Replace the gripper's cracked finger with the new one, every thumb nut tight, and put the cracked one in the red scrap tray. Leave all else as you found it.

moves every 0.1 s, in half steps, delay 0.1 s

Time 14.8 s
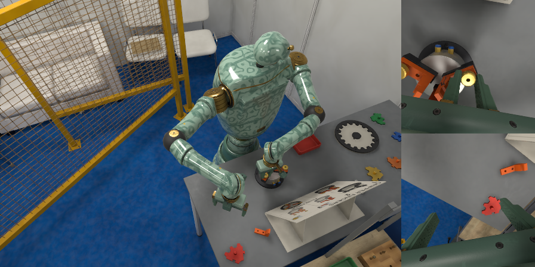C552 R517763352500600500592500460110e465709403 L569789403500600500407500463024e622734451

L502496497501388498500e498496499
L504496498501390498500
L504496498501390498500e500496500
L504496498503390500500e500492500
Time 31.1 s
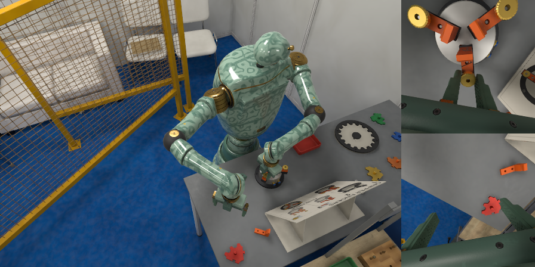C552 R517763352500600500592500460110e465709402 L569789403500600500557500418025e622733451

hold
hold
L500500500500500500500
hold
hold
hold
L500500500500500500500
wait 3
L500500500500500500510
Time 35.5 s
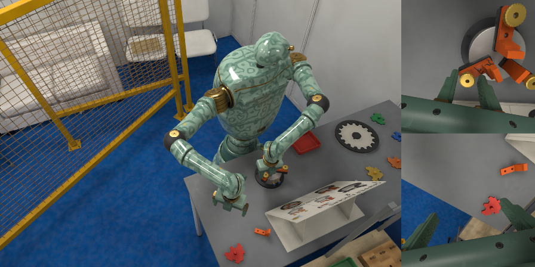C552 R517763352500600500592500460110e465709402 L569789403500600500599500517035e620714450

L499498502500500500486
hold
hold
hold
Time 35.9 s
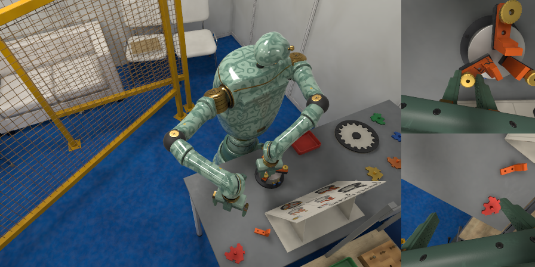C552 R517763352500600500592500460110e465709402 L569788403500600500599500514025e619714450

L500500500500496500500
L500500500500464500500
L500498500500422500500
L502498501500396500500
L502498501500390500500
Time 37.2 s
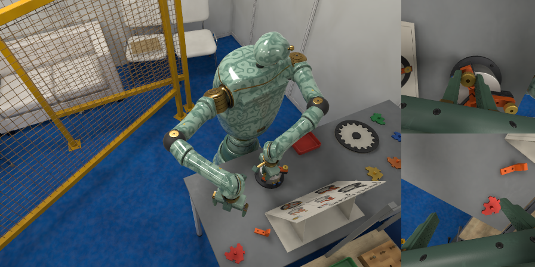C552 R517763352500600500592500460110e465709402 L569788403500600500459500591025e621719450

L502498504503390500500
L502498504503390500500
L502498504503390500500
L502498504503390500500e506518502
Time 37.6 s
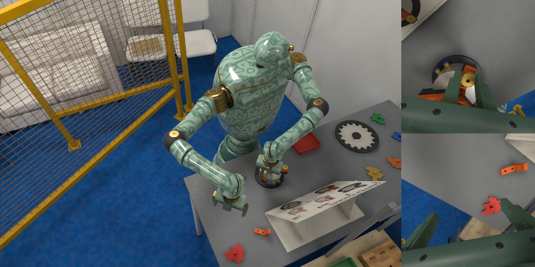C552 R517763352500600500592500460110e465709402 L569789403500600499406500534025e621721450

L502498504503390500500
L500496503503388500500
L500496503501388498500
L500496503501388498500
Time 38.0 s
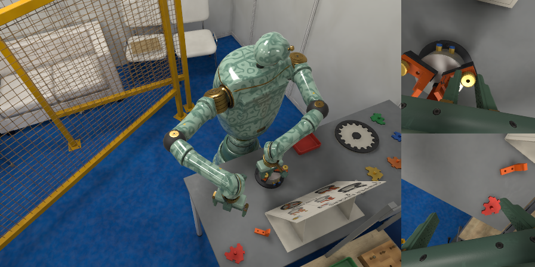C552 R517763352500600500592500460110e465709402 L569789403500600500410500457025e622724450

L500496503502390501500
L500496503502390501500
L500496503503390500500
L499496502503388500500e498522503
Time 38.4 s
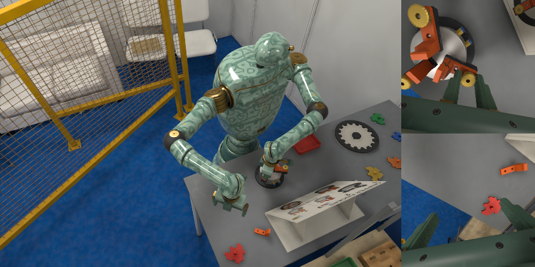C552 R517763352500600500592500460110e465709402 L569789403500600499467499405025e623727450

L499496502503388500500
L499496502502392501500
L500496500502426501500
L500496500500468500500
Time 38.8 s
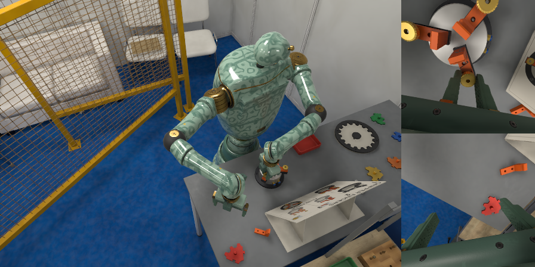C552 R517763352500600500592500460110e465709402 L569789403500600500545500411025e622732451

hold
hold
L500500500500500500500
hold
hold
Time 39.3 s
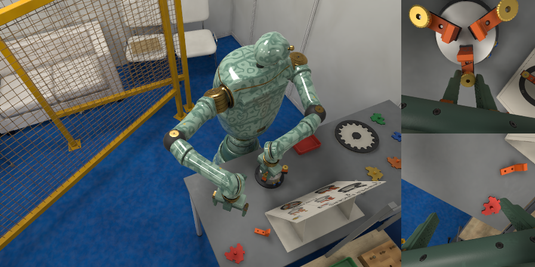C552 R517763352500600500592500460110e465709402 L569789403500600500557500418024e622732451

hold
L500500500500500500500
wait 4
L500500500500500500510
hold
hold
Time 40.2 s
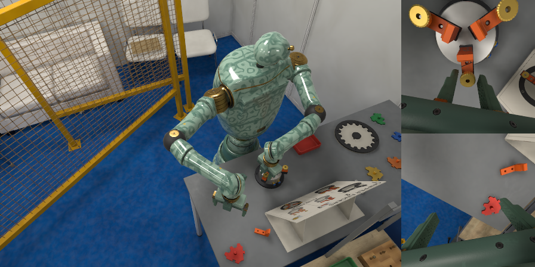C552 R517763352500600500592500460110e465709402 L569789403500600500558500418034e622732451

hold
L499498502500522500500
L499496502499564502500
L499496502499598502500
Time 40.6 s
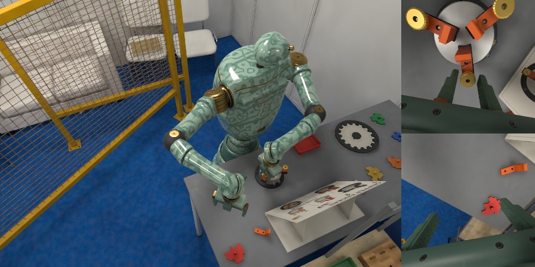C552 R517763352500600500592500460110e465709402 L569789403500600500548500412035e622732451

L502498501497610500500
L500498500497610500500
L500498500498610499500
L499500502500610500500
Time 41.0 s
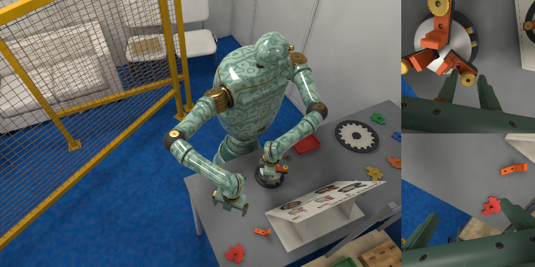C552 R517763352500600500592500460110e465709402 L569788403500600500473500404035e622728450

L500500503500610500500
L502498501499610502500
L500498500499612502500
L499500502499610502500e500492500
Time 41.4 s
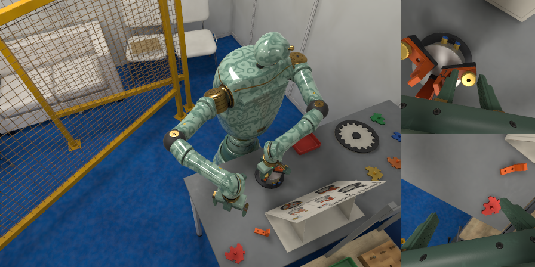C552 R517763352500600500592500460110e465709402 L569788403500600500412500452035e622723450

L499500502497610500500
L500500503497610500500
L502498501498610499500
L502498501500610500500
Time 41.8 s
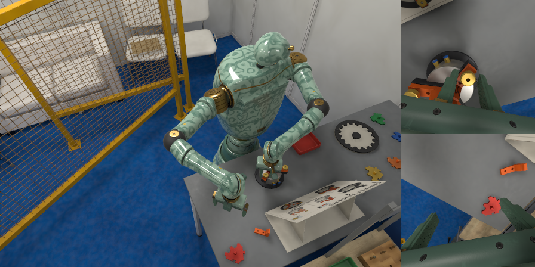C552 R517763352500600500592500460110e465709402 L569788403500600500404500529035e622721450

L500498500499612502500
L499500502499610502500
L499500502500610500500
L499500502500610500500
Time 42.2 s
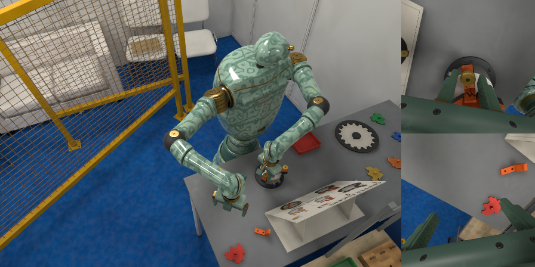C552 R517763352500600500592500460110e465709402 L569788403500600500454500589035e621718450

L500498500499610502500
L500498503499610502500e503500500
L502500501499610502500
L500500500500612500500
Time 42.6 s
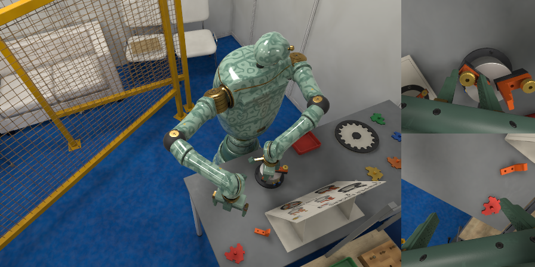C552 R517763352500600500592500460110e465709402 L569788403500600500531500595035e620716450

L500498500498610499500
L499498502497610500500
L500498503499612502500
L502500501500590500500
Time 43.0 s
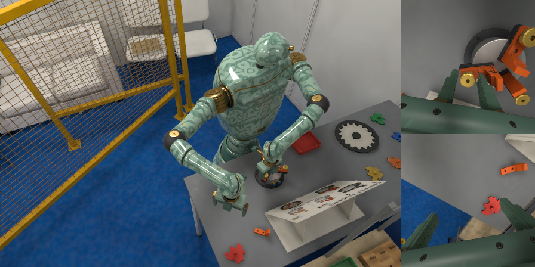C552 R517763352500600500592500460110e465709402 L569788403500600499589500545035e620715450

L500500500500550500500
hold
hold
L500498503500498500484
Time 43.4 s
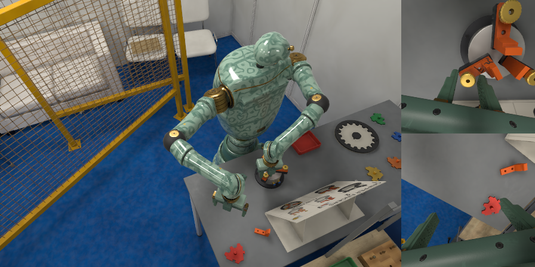C552 R517763352500600500592500460110e465709402 L569788403500600500599500514035e619714450

hold
hold
hold
L502500501500480500500
L502498501501438498500
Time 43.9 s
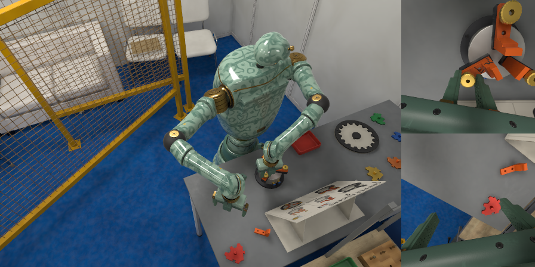C552 R517763352500600500592500460110e465709402 L569788403500600500599500515025e620714450

L502498501501404498500
L502498501501392498500
L502498501500388500500
L502498501501388498500
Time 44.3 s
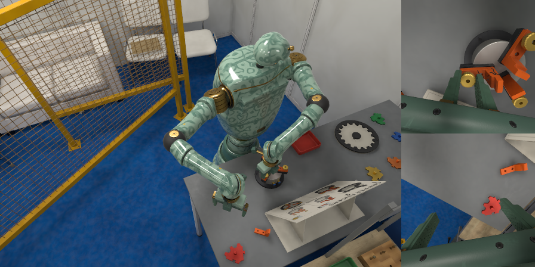C552 R517763352500600500592500460110e465709402 L569788403500600500575500566024e620715450

L503498502503388500500e503512500
L503498502501390498500
L503498502501390498500
L502498504501390498500
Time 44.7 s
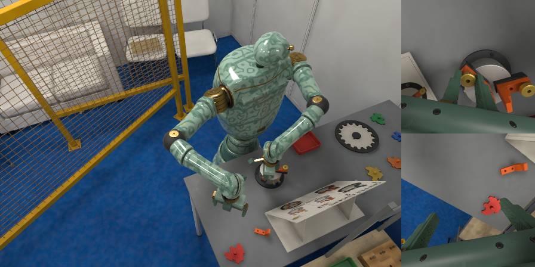C552 R517763352500600500592500460110e465709402 L569788403500600500505500600024e620717450

L502496504500388500500
L502496504503388500500
L502496504503388500500e504516501
L502496504503388500500
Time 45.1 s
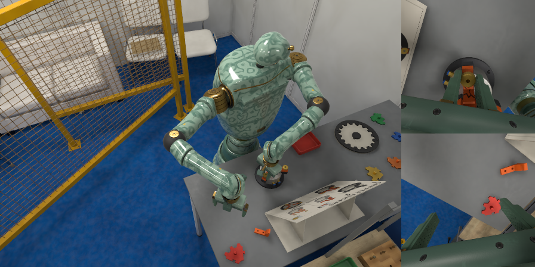C552 R517763352500600500592500460110e465709402 L569788403500600500433500574024e621718450

L502496504503390500500
L501496506503390500500
L501496506501390498500
L501494506501390498500
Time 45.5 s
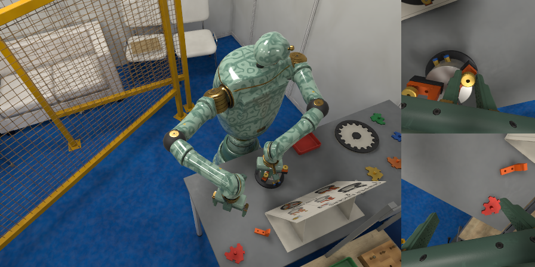C552 R517763352500600500592500460110e465709402 L569788403500600500400500503024e621721450

L501494506502388501500
L499494504502388501500
L499494504503390500500
L499494504503390500500
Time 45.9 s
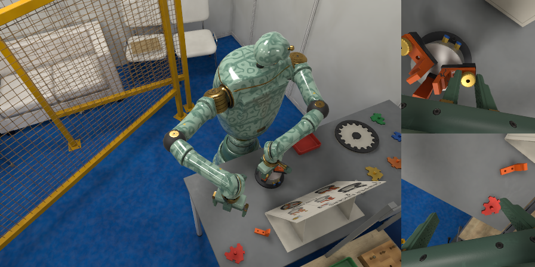C552 R517763352500600500592500460110e465709402 L569788403500600499428500431024e622724450

L499494504503390500500e502522501
L499492504502390501500
L499496502502388501500
L499498502503390500500
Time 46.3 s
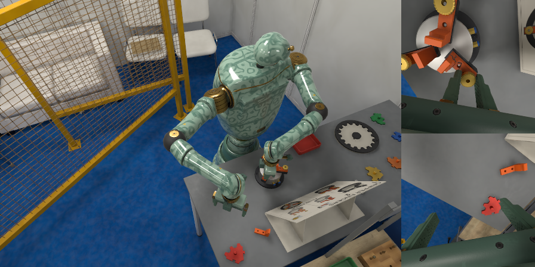C552 R517763352500600500592500460110e465710402 L569788403500600500499500400024e623728450

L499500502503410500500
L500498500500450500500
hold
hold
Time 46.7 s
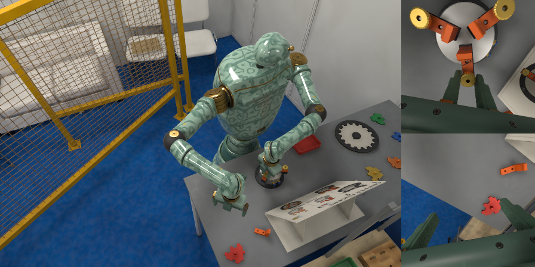C552 R517763352500600500592500460110e465710402 L569788403500600500556500417024e622731450

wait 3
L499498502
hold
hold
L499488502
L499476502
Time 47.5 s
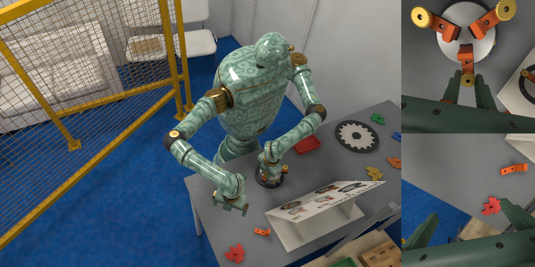C552 R517763352500600500592500460110e465710402 L569787403500600500557500418024e622731450

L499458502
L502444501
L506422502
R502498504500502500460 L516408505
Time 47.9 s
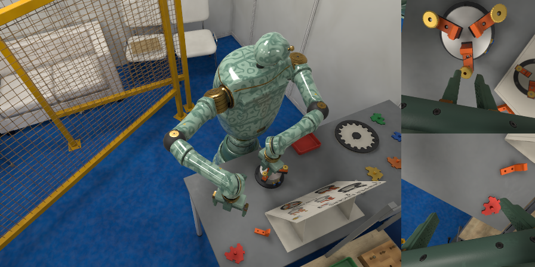C552 R517763352500600500592500460110e465710402 L569778403500600500557500418019e623726450

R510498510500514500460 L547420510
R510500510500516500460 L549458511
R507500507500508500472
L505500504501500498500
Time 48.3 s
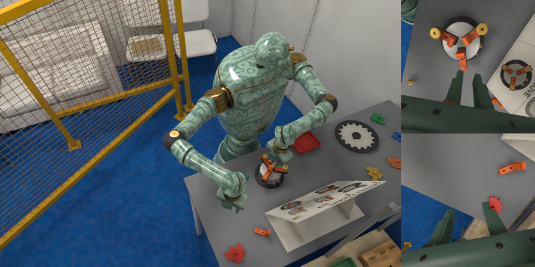C552 R519763354500600500588500453042e465710402 L576765405499600499557500418019e630717451

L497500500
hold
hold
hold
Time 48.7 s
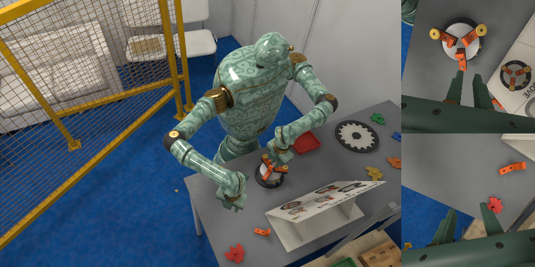C552 R519763354500600500588500453042e465710402 L576765405500600500557500418019e630716451

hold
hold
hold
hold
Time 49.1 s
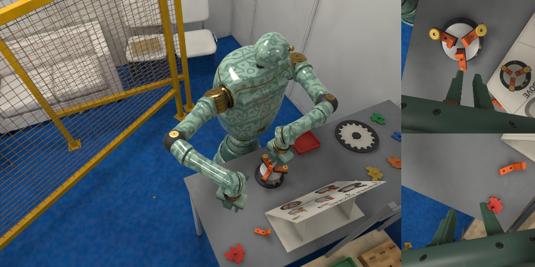C552 R519763354500600500588500453042e465710402 L576765405500600500557500418019e630716451

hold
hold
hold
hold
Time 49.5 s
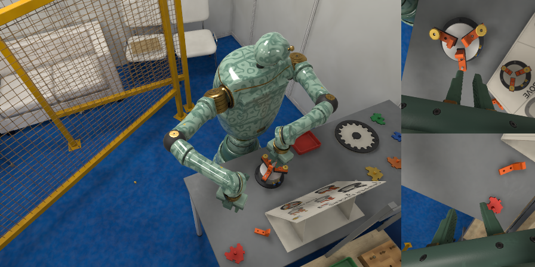C552 R519763354500600500588500453042e465710402 L576765405500600500557500418019e630716451

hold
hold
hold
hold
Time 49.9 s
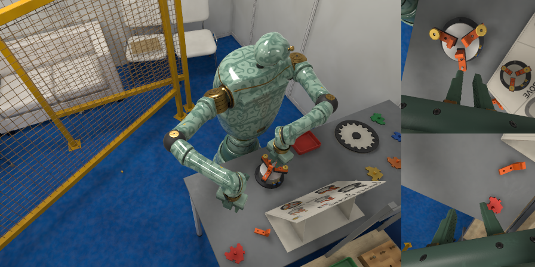C552 R519763354500600500588500453042e465710402 L576765405500600500557500418019e630716451

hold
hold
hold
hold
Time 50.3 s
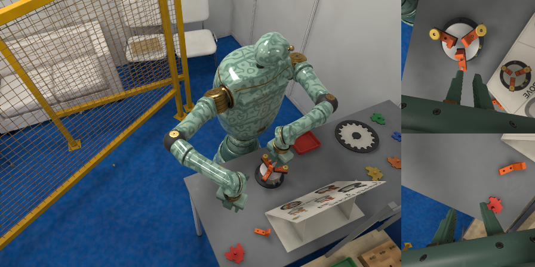C552 R519763354500600500588500453042e465710402 L576765405500600500557500418019e630716451

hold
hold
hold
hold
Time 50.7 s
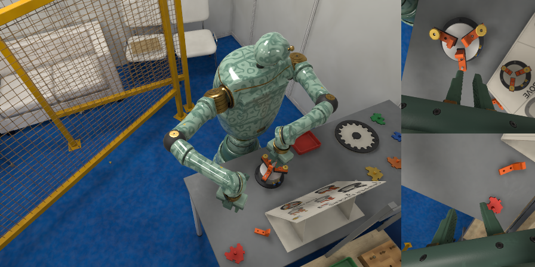C552 R519763354500600500588500453042e465710402 L576765405500600500557500418019e630716451

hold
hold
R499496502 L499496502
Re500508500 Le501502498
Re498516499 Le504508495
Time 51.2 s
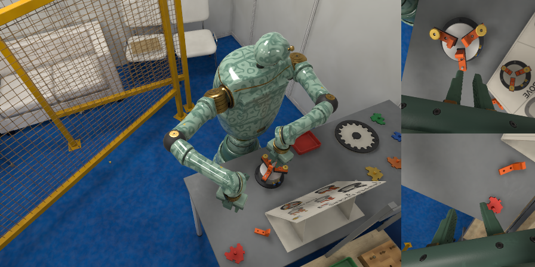C552 R519763354500600500588500453042e465710402 L576764405500600500557500418019e630716451

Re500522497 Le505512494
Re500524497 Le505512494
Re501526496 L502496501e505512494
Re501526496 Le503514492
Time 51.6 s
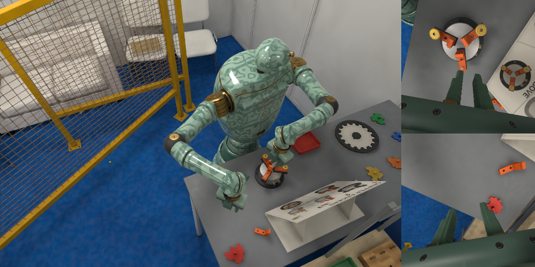C552 R519763354500600500588500453042e465714402 L576765405500600500557500418019e631718450

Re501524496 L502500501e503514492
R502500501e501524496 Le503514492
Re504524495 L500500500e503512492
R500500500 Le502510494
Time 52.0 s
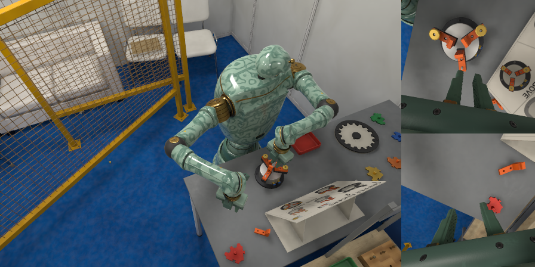C552 R519763354500600500588500453042e465719401 L576765405500600500557500418019e632721448

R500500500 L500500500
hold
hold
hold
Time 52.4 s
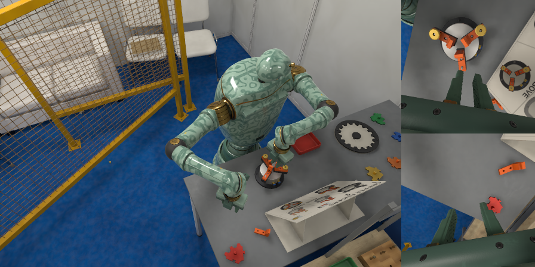C552 R519763354500600500588500453042e465721401 L576764405500600500557500418019e632723448

hold
hold
R507500500505504496503 L517502510498514499540
R514504498513508492500 L539504518500530497540
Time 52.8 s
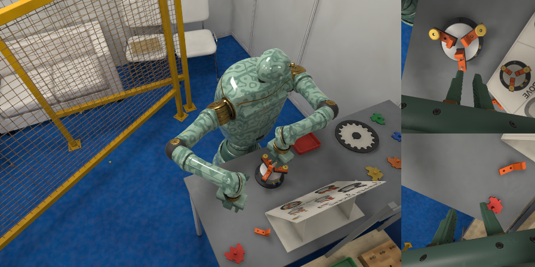C552 R519763354500600501588500453044e465721401 L576765405500600500556500417021e632723448

R524508495522514486500 L567508527498550496540
R530510492527520483500 L587510533499564494540
R539510491532522479500 L599510540497574493537
R541510491535524476500 L605510542497580493500
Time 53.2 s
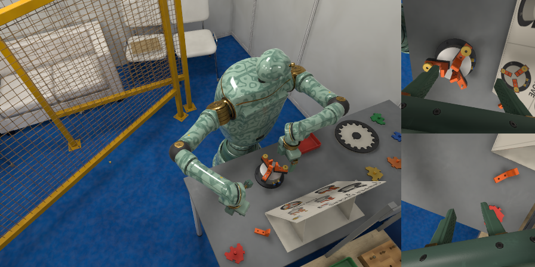C552 R524765352511598516582500443045e470722398 L591767410503600498521497402110e644722452

R541510488536526477500 L610512543499584492500
R541510488536526477500 L607514543499582492500
R542510486536526474500 L607514543497582490500
R541510485535524476500 L606514545494582491500
